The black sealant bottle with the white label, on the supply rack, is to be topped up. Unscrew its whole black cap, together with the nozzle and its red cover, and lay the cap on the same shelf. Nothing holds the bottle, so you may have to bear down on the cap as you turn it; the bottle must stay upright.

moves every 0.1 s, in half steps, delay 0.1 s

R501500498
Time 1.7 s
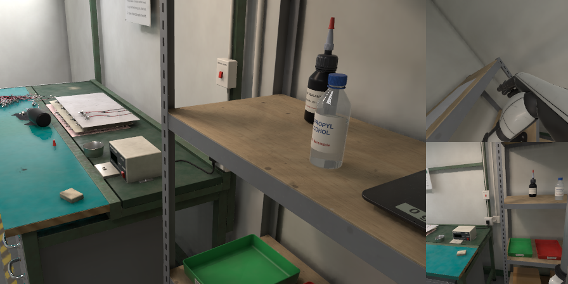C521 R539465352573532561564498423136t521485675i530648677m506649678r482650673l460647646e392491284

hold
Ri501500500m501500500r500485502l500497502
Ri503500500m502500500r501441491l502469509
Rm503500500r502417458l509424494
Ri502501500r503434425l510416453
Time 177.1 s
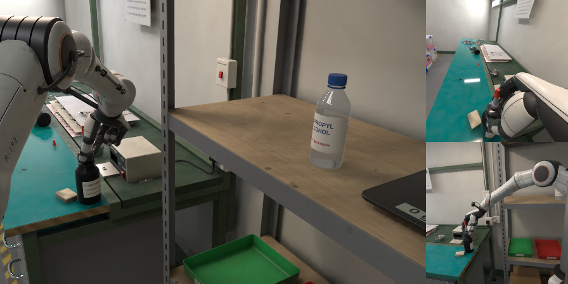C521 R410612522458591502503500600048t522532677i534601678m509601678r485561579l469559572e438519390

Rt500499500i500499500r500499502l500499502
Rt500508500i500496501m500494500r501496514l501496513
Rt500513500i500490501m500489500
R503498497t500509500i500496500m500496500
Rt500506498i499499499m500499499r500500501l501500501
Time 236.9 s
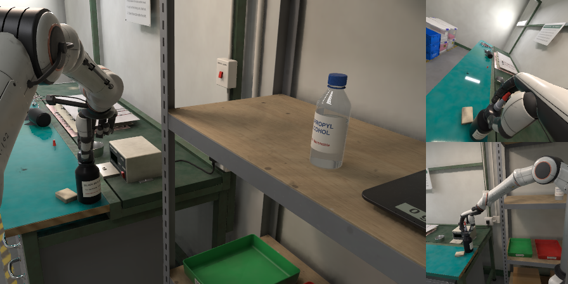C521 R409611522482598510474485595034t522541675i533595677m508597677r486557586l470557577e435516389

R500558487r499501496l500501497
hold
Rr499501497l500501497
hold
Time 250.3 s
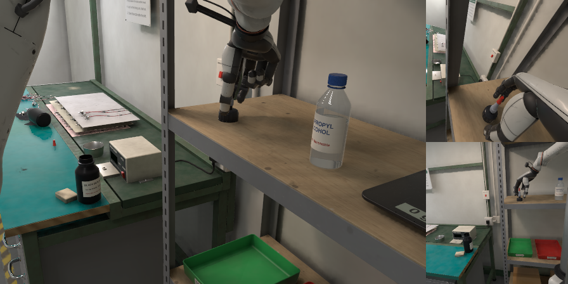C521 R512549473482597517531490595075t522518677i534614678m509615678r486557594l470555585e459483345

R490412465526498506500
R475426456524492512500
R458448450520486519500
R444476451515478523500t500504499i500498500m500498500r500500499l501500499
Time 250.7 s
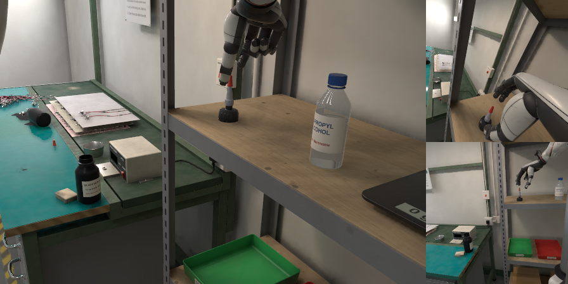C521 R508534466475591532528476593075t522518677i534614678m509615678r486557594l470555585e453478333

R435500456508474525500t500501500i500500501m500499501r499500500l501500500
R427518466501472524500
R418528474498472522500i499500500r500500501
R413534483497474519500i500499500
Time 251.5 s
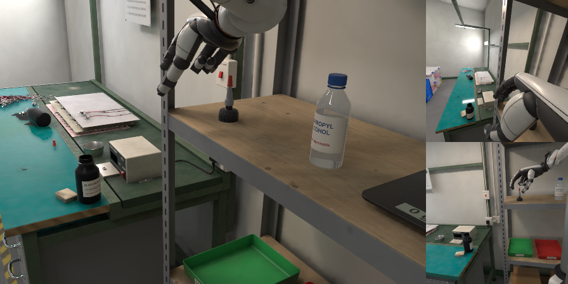C521 R472542456443580521502476597073t522519677i534613678m509614678r486557594l470555585e450477332

R413548514498484506500
R417550522496486505500
R419554529495488503500i500499500m500499500
R424554536496492502500
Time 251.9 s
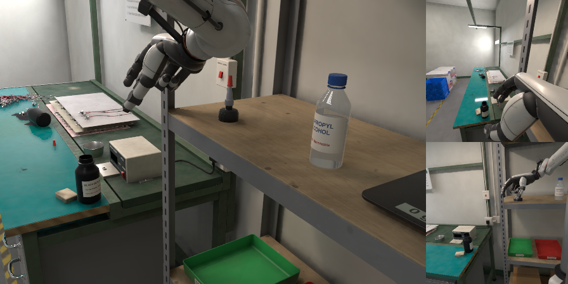C521 R453553460438578511491479597072t522520677i534613678m509613678r486557594l470555585e450479338

R427554541496494502500
R435554547494498501500
R440554554496500499500
R443556559496502499500
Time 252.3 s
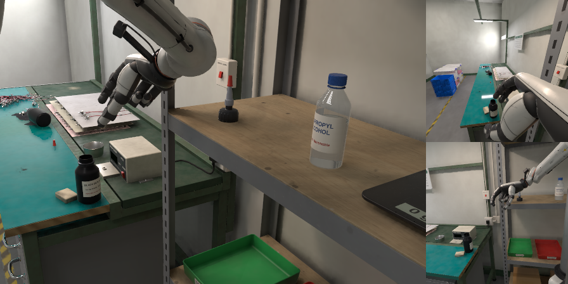C521 R438565469438578505487483598071t522520677i534613678m509612678r486557594l470555585e450483348

R449554564494506498500
R452554567494508498500
R454552568494510498500
R457550571495514496500
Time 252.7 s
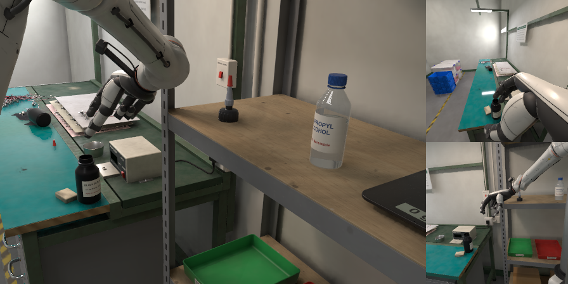C521 R426579486439579501490490599071t522520677i534613678m509612678r486557594l470555585e449490362

R458548572495516496500
R460548573495518496500
R460550573494520495500
R464552572495520496500
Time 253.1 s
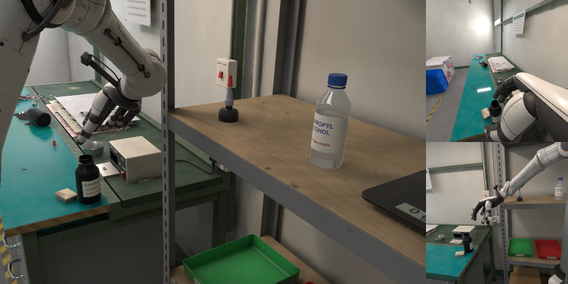C521 R418588500441581503499496600071t522520677i534613678m509612678r486557594l470555585e445498374

R468554570498518496500
R472556562498516496500
R477552553500514497500
R487546541501510498500
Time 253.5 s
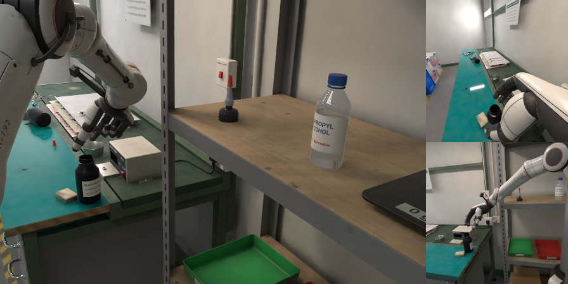C521 R411601515444582505510501599071t522520677i534613678m509612678r486557594l470555585e441510384

R493536528
R499520514
hold
hold
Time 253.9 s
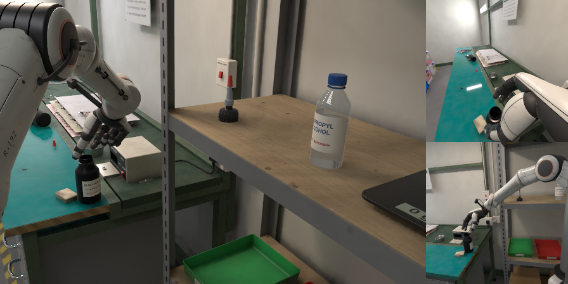C521 R409608520444583507513500599071t522520677i534613678m509612678r486557594l470555585e440514388

hold
hold
R501498498500500500500
R502510501t500501500i500499500m500499500
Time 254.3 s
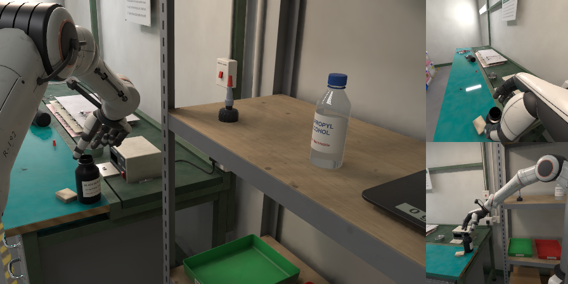C521 R409608521444583508513500599071t522520677i534613678m509612678r486557594l470555585e440514388

R499534507t500506499i499496499m500496499r500500499l500500499
R500548510t500502500i500497500r500500499l500501500
R499546507t500503500i500498500l500501500
R502528501t500510499i500495499m500495499r500500497l500500498
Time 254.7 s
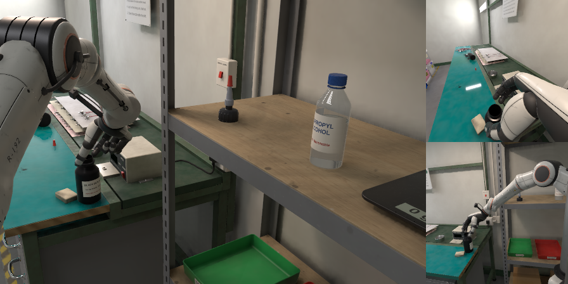C521 R409618523444583507513500599063t522524677i534609678m509608678r486557593l470556584e440520391

R501510498t500501500i500499500m500499500r500500501l500499500
hold
Rm500502501r500500502
Rt500506500i500494500m500495500
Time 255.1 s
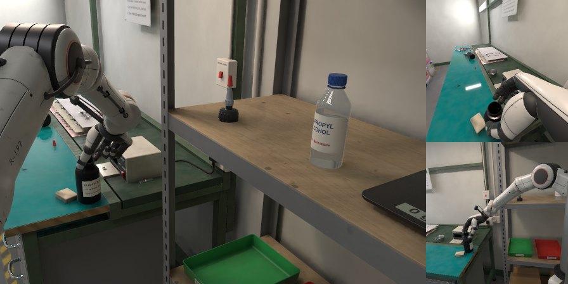C521 R409618523444583507513500599061t522525677i534608678m509607678r486557594l469555584e440521392

Rt500512500i500488500m500489500
Rt500512500i500488500m500488500
Rt500510500i500488500m500488500
Rt500509500i500488500m500488500
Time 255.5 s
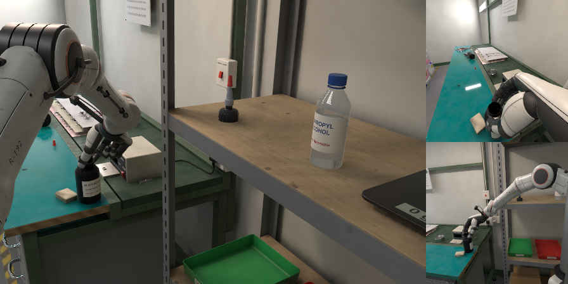C521 R409618523444583508513500599036t522537677i534595678m509595678r486557594l469555584e440521392

Rt500499500i500499500m500499500
Rt501510497i499497498m500497497r500500498l501501498
Rt502522493i498493496m499493495r500500496l501501496
Rt502527492i498488496m499487495r500500496
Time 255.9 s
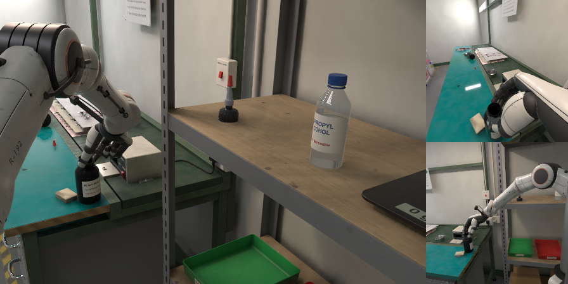C521 R409618523444583508513500599034t522539676i534593678m509595678r486557591l470556581e440521392

Rm499486495r500500496l501501496
Ri498486497m500485495r500500496l501501497
Rr500500496l501501497
Rr500501496l500501497
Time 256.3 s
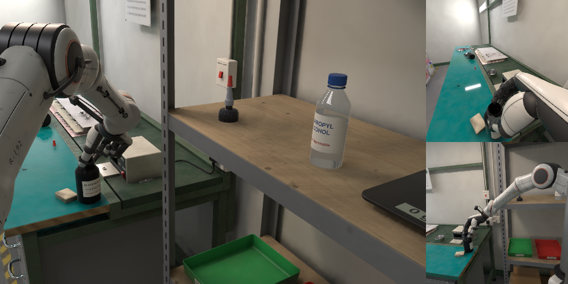C521 R409618523445583508513499599033t521539676i534592678m509594678r486557586l470557577e440521392

hold
Ri498487496m499486495r499501496l500501497
hold
Rr499501497l500501497
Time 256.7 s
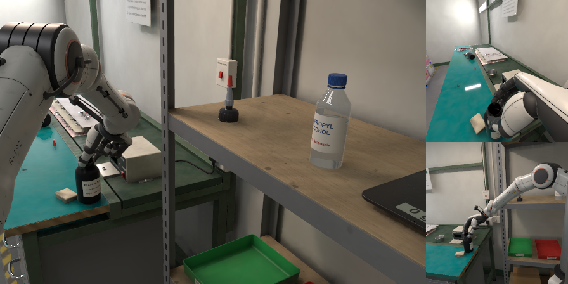C521 R409618523445583508513499599033t521539676i534592678m509594678r486558582l470558574e440521392

R501498496
Rr500502498l500501499
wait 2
R502480494r500502499
R504460493
